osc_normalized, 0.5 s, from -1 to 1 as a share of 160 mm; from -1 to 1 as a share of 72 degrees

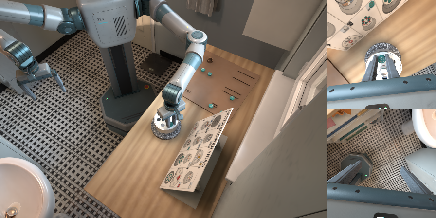R 446 -405 251, 0 0 -100, 0 -100 0, 128. L 739 122 103, 0 0 -100, 21 -98 0, 25. Base. Camera 1245 -96 1088, -52 18 -84, 35 94 -1

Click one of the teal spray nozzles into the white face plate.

[0.000, 0.000, 0.000, 0.000, 0.000, 0.000, -1.00, 0.002, -0.003, 0.025, 0.000, 0.000, 0.000, 0.78, 0.000, 0.000, 0.000]
